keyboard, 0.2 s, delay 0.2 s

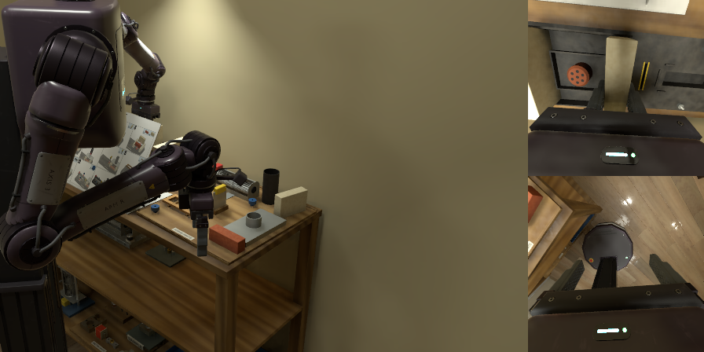R -110 588 959, 0 100 0, 21 0 -98, 110. L -414 662 1796, -3 100 -5, -79 0 62, 32. Base. Camera 776, 2 41 91, 100 -6 0

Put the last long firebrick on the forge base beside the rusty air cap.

L> a2 f2 s1 i1 l1 x32
